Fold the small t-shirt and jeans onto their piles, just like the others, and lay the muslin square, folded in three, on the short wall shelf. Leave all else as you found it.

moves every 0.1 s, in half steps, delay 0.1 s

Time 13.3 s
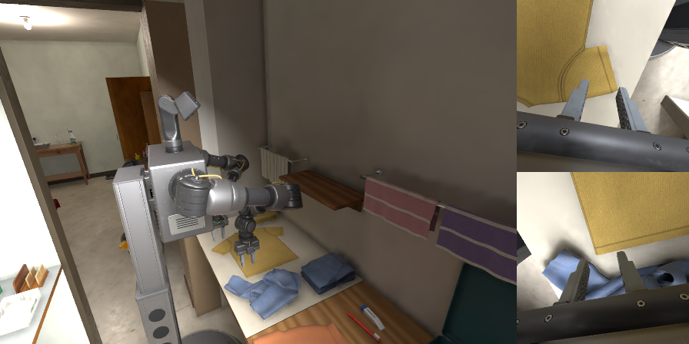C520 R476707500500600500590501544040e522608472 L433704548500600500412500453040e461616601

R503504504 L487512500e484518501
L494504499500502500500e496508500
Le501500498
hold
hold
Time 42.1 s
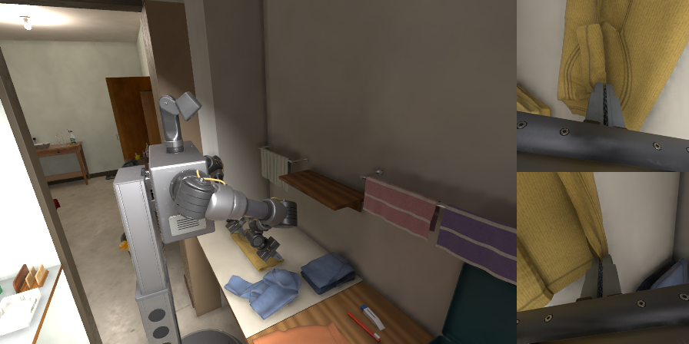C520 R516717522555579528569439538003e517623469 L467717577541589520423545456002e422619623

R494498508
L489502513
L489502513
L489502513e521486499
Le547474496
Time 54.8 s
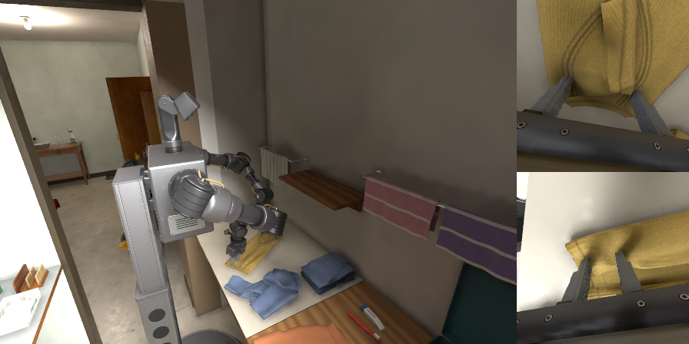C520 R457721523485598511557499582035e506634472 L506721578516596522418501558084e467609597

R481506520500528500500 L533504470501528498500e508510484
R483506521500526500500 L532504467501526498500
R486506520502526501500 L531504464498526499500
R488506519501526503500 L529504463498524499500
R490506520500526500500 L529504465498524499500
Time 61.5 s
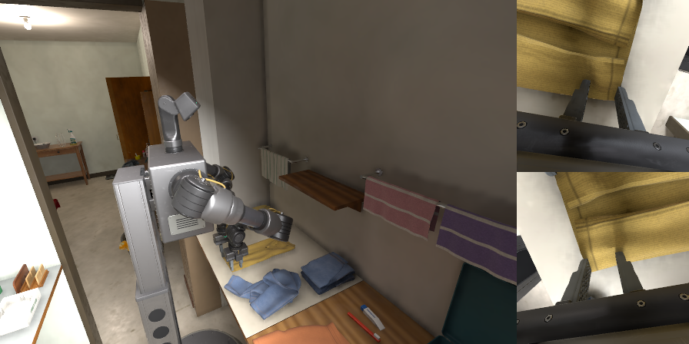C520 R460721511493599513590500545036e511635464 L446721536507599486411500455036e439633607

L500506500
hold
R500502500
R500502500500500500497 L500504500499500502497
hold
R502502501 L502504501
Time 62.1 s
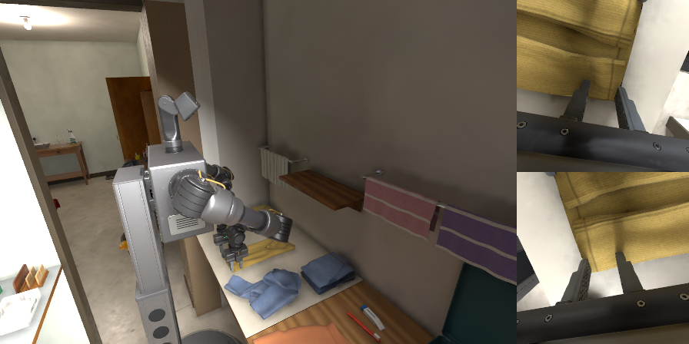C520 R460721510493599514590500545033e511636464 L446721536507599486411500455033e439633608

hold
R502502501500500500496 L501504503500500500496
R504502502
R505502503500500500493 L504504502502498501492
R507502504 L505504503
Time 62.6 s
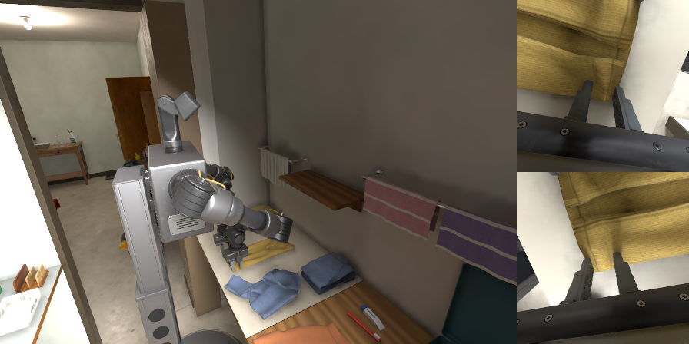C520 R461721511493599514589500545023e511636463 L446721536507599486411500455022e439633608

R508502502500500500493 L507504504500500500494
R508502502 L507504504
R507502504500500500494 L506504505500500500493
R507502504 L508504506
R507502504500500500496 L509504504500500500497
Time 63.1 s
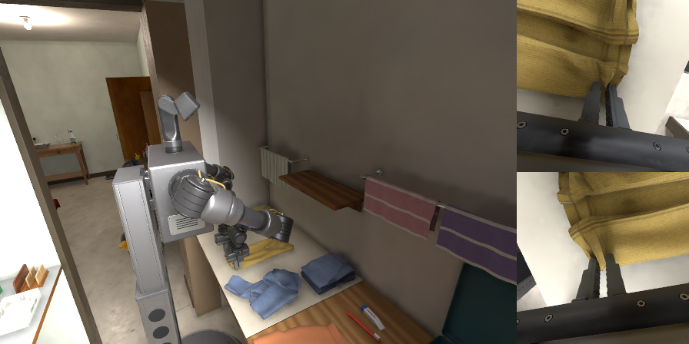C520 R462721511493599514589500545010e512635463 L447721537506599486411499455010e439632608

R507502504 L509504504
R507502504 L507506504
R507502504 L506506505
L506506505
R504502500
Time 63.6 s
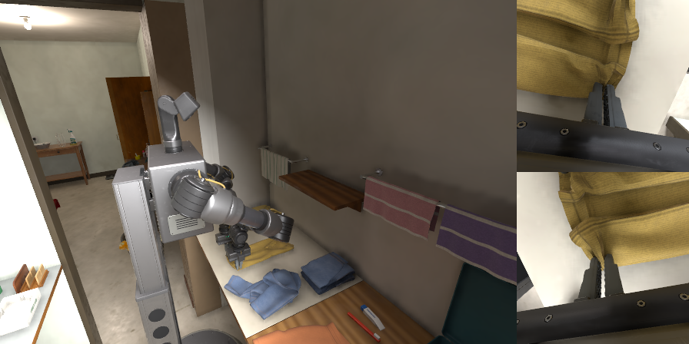C520 R463721512493599514589500545007e513635463 L448721538506599486411499455005e439632608

hold
hold
R502502501
R504502502 L505506503
hold
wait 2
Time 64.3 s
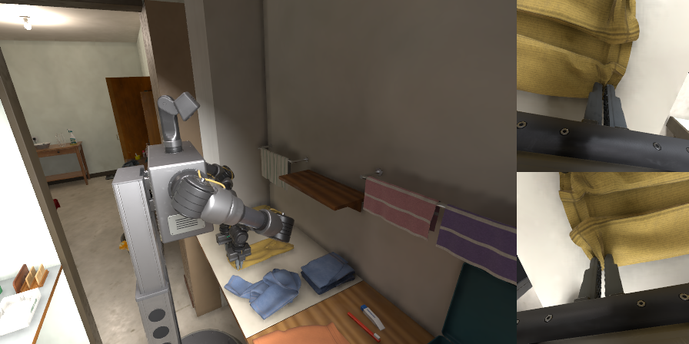C520 R464721512493599514589500545007e513635463 L449721538506599486411499455005e439631608

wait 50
R512490504 L512492508
R522476509499500497500 L522480513504498497500e520478505
R532460516502502496500 L535464520502498496495e525464508
R533450519503502495500 L538452521502500496500e528454512
R539442520503502495500 L543442526503500495500
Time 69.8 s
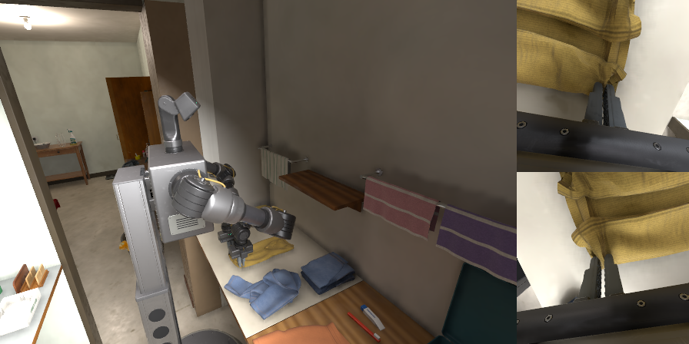C520 R468716514494599515590499544007e516630464 L454716540508599487411501454003e443625610

R543440521503500495500e526444515 L547440528503500495500
R547442523503500495500 L548442529503498495500
R547446523503500495500e525436517 L549444527503498495500
R545448522504502493500e521432520 L545446522505500494500
R543446521502502492500e520434519 L544444520506500492500
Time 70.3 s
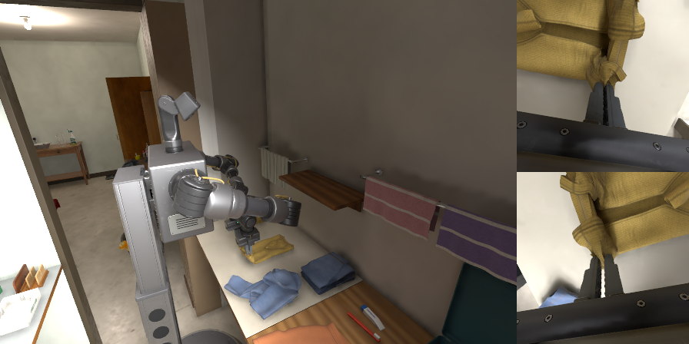C520 R479702520499599517590493544007e522615468 L465702547513599489412506454003e449612613

R540446522503502490500e513448513 L545444518504498491500
R540446522505502489500e511464505 L546446521505498489500
R542448523505502489500e511468501 L544448524505498489500
R545454522505502489500e511468501 L541454525505498489500
R547462523504502491500 L543462526504498491500
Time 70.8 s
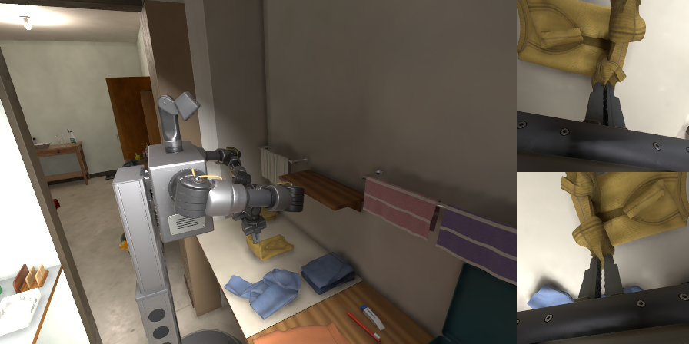C520 R489689525507598520590485542006e525605469 L476689552521598494413515453003e452601615

R545476522504502491500 L544476524504498493500
R545492522504500493500 L546494525504500493500
R547508523503500495500 L547508526504500493500
R548524524503500495500 L547522526
R549534522503502495500 L547530523503498495500
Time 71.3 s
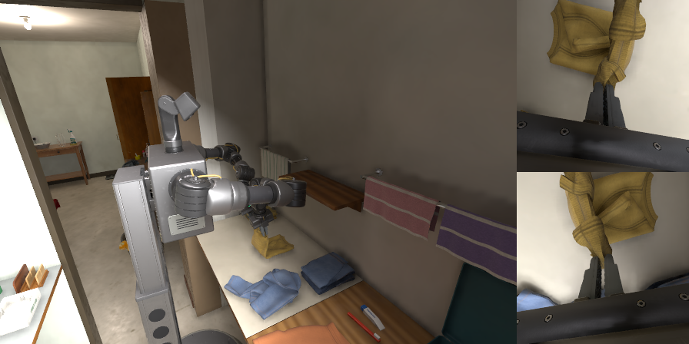C520 R500686531513596523589478541006e526603468 L487686559526596497414522453003e451599616

R547542521 L546542525
R545544522502500496500 L546546525503498495500e496524496
R541544521502500496500 L546546525
R539540520 L543544521502500496500
R539540520 L538542521
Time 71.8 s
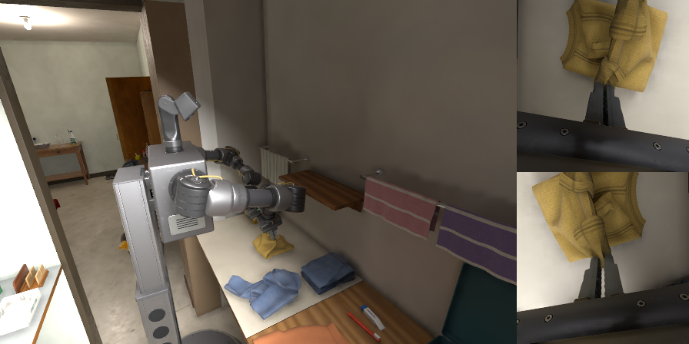C520 R511696536516596524588475540006e525608468 L498696565529596498416525453003e450605615

R537540521502500501500 L535542520500500500500
R536540522501500503500 L535540520499500502500
R538542521498498504500 L533542519498502504500
R537542521497498505500 L534540517497502505500
R533538519497498505500 L532540516497500505500
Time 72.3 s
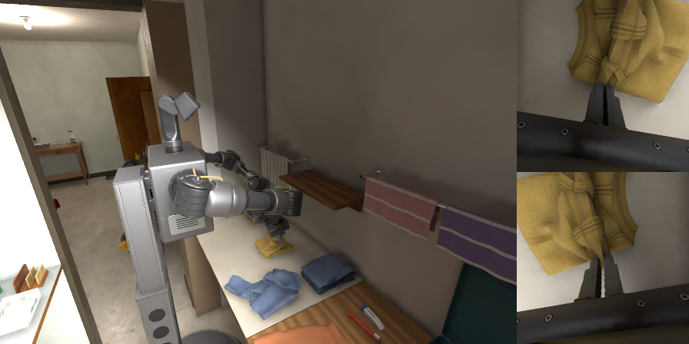C520 R521706541514596523588477541006e521613471 L507707570527596497415523453003e452611612

R528536516497500505500 L530536515497500505500
R525532512497500505500 L527532513497500505500
R520526510498500504500 L521526511
R516520508498500504500 L514520507498500504500
L506512505
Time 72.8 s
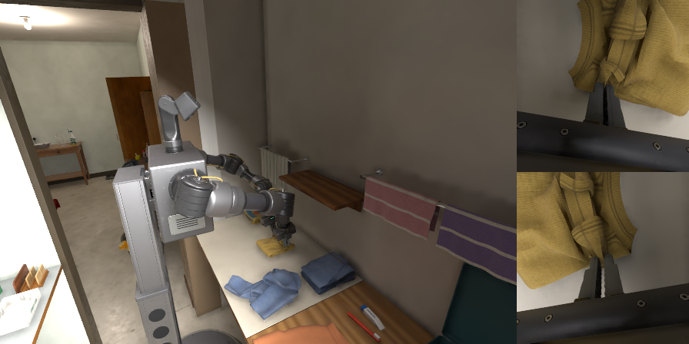C520 R527714545509597521589482542006e514617477 L513715573523597495414518453003e455614607

L504504502
hold
hold
hold
R493502496 L495500497499502502500
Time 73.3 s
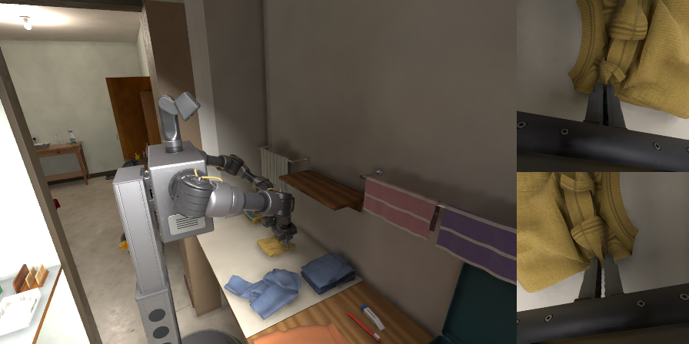C520 R528715545509597521589483542006e514617478 L514716573522597495413517453003e456615607

R486502493499498502500 L489500495
R477502488500498504500 L486498493496502503500
R476502486499498506500e510496489 L484498492496500504500
R478504487499498506500 L486500493497502505500
R484502492497498505500 L488500492498502504515
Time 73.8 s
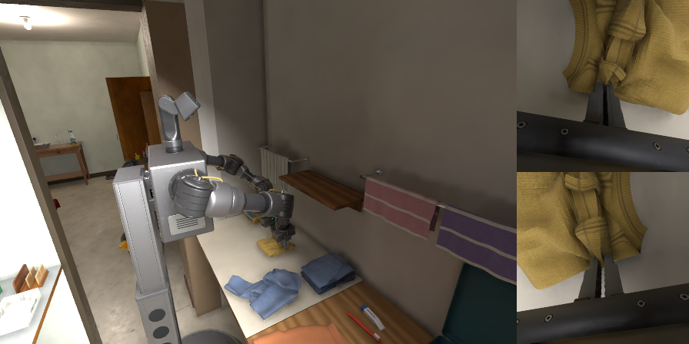C520 R523716543506598521589486543006e515617476 L511716572519598492413514453003e455614607

R491502496 L494500495498502504505
R496500498498500504511 L498498499498500504513
R500500500 L502498501
R504498502499500502518 L504498502499500502517
R505498503 L506498501
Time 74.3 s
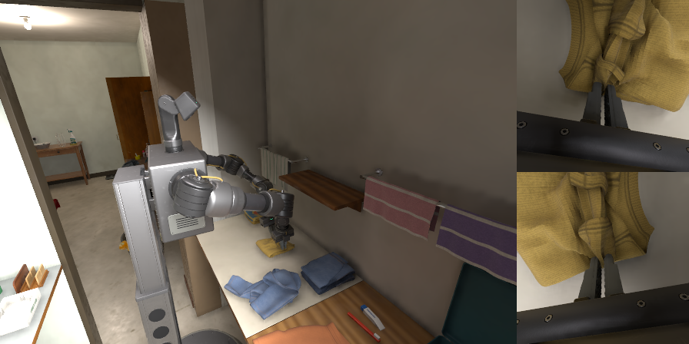C520 R522716543503598519590489543020e515617476 L510715571517598491412511454021e455614607

R507498504 L508498502
R511498505 L512500504
R514500507 L514500507501500498500
R524500510501500498500 L523500512
R530502512502500496504 L529500514502498496505e513494491
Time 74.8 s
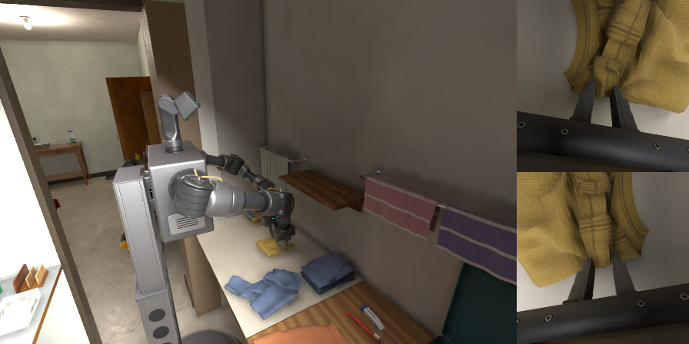C520 R525716544503598519589489543024e513617478 L513715572517598491412511454022e457614606

R534500517503500495500 L536500518503498495500
R536500518504502493500 L537502516504498493500
R536500518504502493500 L534500517504500493500
R532500516504502493500 L530500517504500493500
R525500512504502491500 L522500513504498493500
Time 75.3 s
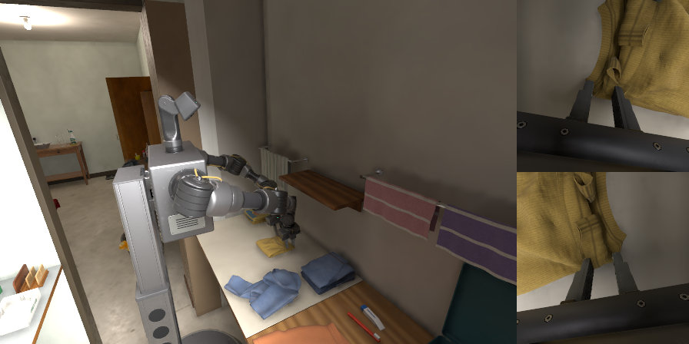C520 R533716548507597521589484542028e508617484 L521716577521597493413516454027e460613603

R516500508504502491500 L516500508504498491500
R504494496504502491505 L506494505504498491504
R497484483505502489506 L496482503505498489506
R487470464506502487500 L487470500506498487500
R479460452506502487503 L479460498507498486510
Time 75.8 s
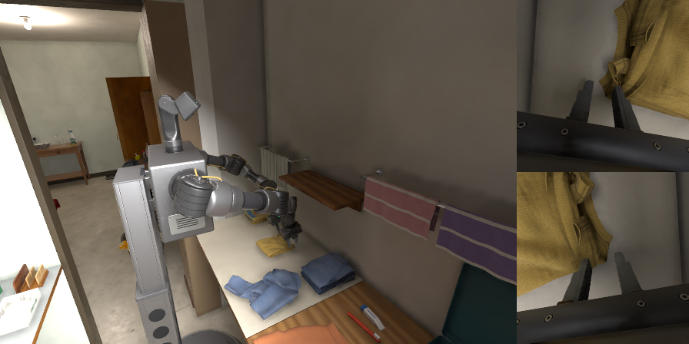C520 R535714547516596525588475540034e516616475 L523714578529596497415524453027e457613607

R476452445506502487500 L474454498507498486500
R477454448506502487500e551472438 L474452498506498487513e472474533
R479462456505502489500 L477458497505498489500
R486472466504500493500 L482468500504498493500
R492484480502500496500 L489484499
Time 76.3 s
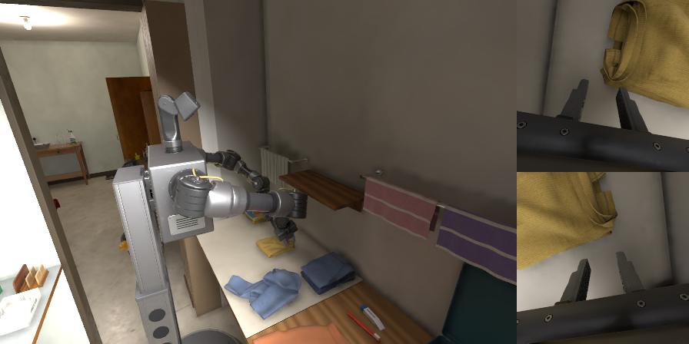C520 R530704535526592530586464537037e528610461 L517703578539592503419536453040e450608614

R497494492501500498506 L497494501501500498500
R500500500 L498500499
hold
R499500502500500500497 L500500500
hold
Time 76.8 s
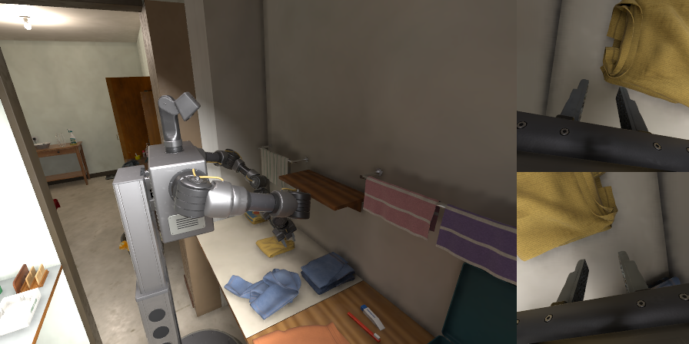C520 R530702534527591530585463536043e529610460 L517702578540592504420537453040e450608615

hold
hold
hold
R495504506500498504493 L497506492496500503494
R489510513500498509483 L493512483493502505483
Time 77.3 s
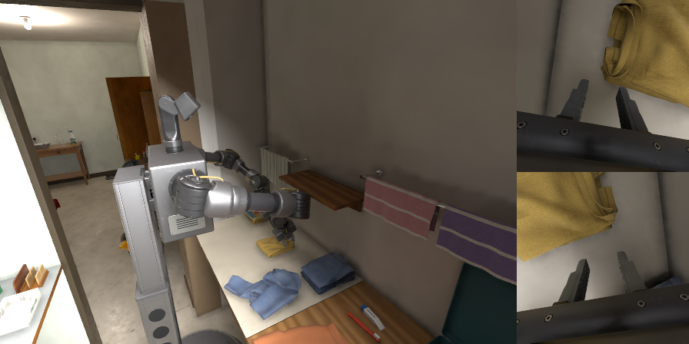C520 R529703534526592530585463537033e528610460 L517702578540592503420536453040e450608615

R482514522502498514500 L487518476489502508500
R478516527501498516489 L485520472487502507476
R476520530502496519500 L483522467485504508500
R473524531502496519494 L481524466484504510495
R476526530502496519500 L483526467483504512500
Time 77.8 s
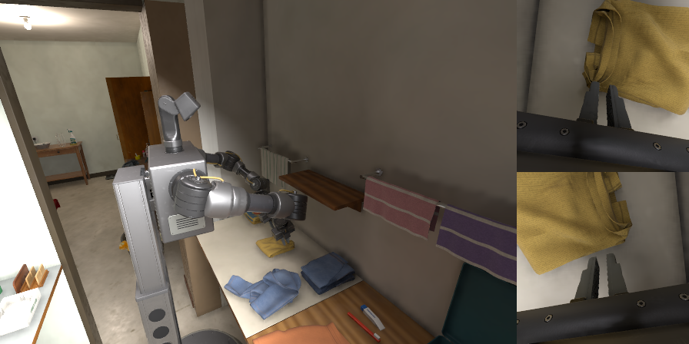C520 R524707541513594532589475539003e525614464 L513707571533594492416525452005e450611613

R477526529501496521495 L484528470483504512495
R481524524500496518500 L488528474484504510500
R486524520499496515500 L494528481487504507500
R488528514500496513500 L497528487490502506500
R495528511499498511500 L497530492492502507500
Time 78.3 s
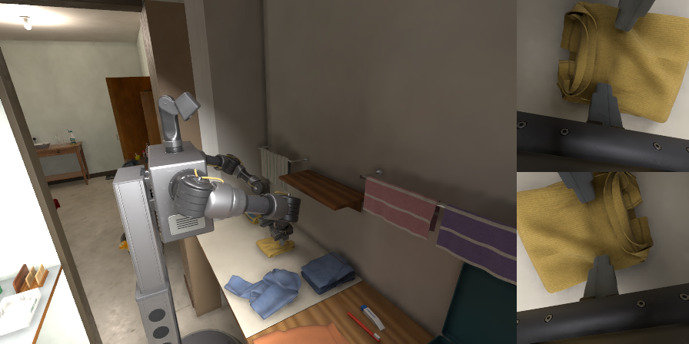C520 R520714546498595532590488542000e519618470 L511714565525595480413513452000e450616611

R499526506501498507500 L502528496495502506500
R501522507500498504514 L505522498496502504514
R504514504501498503507 L506512501498502504507
R507506504499500502512 L508504502499500502514
R509502504 L511500505e512492495
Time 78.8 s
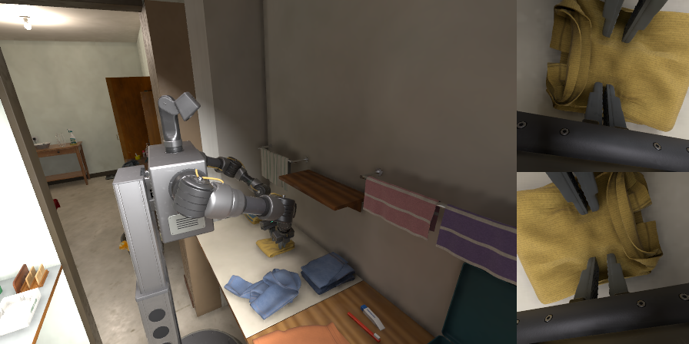C520 R520718548493595532590492543008e515621473 L512719565521595476412508453005e453618608

R513500506500500500520 L513500506500500500523
R514500507 L514498507
R514500507500500500521 L514498507500500500516
R514500507 L516498508
R514500507500500500515 L515498510501500498516
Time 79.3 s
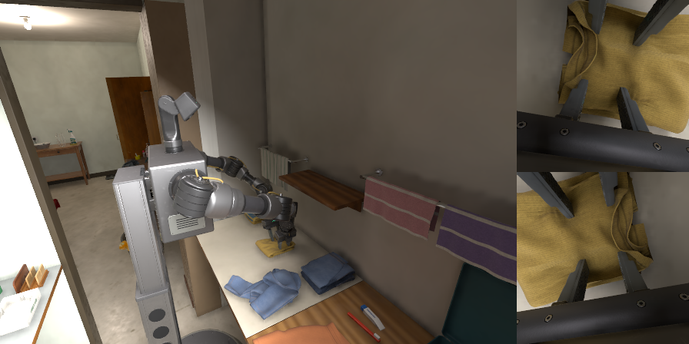C520 R523718550493595531590493543043e512621477 L515718566521595476412508453043e455617606

R517500506 L515498510
R514500507500500500511 L514500507500500500511
R514500507 L513500504
R513500506501500498504 L511500505500500500504
R509498504 L507498504
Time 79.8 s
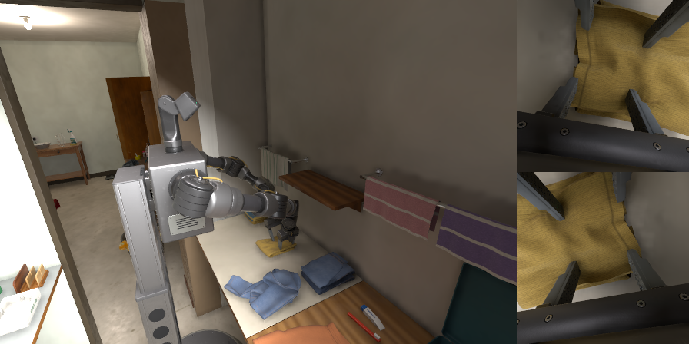C520 R527718551493595531590493543072e509620481 L518718568522595476412508453072e456617605

R506498501499500497497 L505498503501500498497
R502492492500502496500 L500490500504500497500
R497482479500502491492 L494482504507498495490
R495466460502504483500 L490468506514496489496
R492454449503506477500e574472419 L486456506519494485500
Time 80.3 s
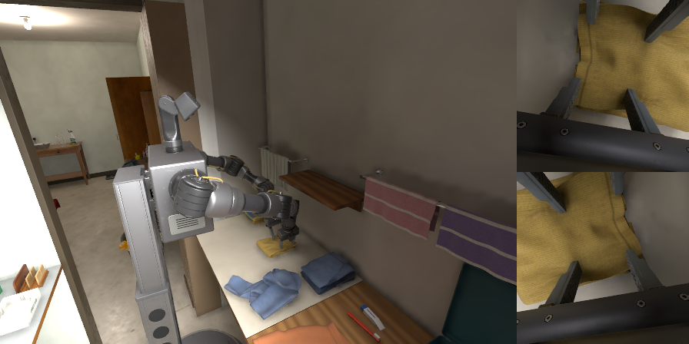C520 R527714548500595531590487542064e517618473 L518715569525595481413514452062e454615608

R490448444504506475500 L483448507520494483500
R488448443502506474496 L480448508520494483495
R488456452502504479500 L481456506516494486500
R490466466502504483500 L487466503513496488500
R496482482500502491500 L495480502
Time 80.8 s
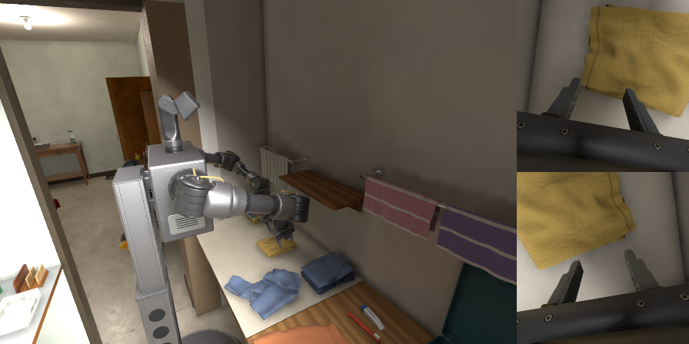C520 R525703535520592533587468537060e528612458 L514703571538592497419532451060e449610614

L497492501504498497500
hold
L500502500500500500500
hold
hold
